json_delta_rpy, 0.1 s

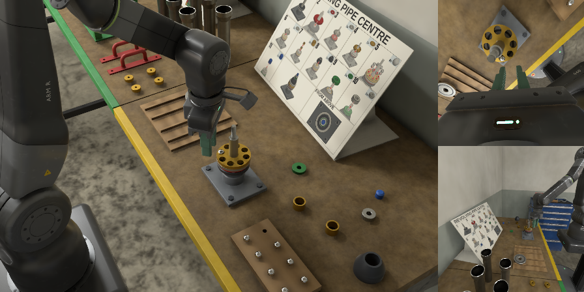R 434 50 116, 0 0 -100, -70 -71 0, 22. Base. Camera 114 -599 809, 34 64 -69, 87 -48 -2

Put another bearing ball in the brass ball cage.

{"arm": {"position": {"x": -0.2, "y": -12.4, "z": -0.9}}}
